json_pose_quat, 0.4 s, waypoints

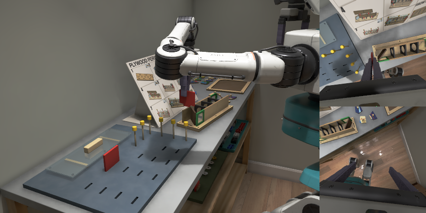R 336 -163 295, 0 0 -100, 0 -100 0, 128. L 427 313 158, 0 0 -100, 34 -94 0, 5. Base. Camera -465 907 483, 83 -45 -34, -48 -88 -2
{"right": {"position": [0.336, -0.163, 0.295], "rotation": [0.000, -1.000, 0.000, 0.000], "gripper": 0.128}, "left": {"position": [0.427, 0.313, 0.158], "rotation": [0.002, -0.985, -0.173, 0.000], "gripper": 0.005}, "base": [0.000, 0.000, 0.000]}

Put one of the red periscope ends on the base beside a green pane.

{"left": {"position": [0.435, 0.299, 0.136], "rotation": [-0.001, -0.979, -0.204, -0.002], "gripper": 0.000}}
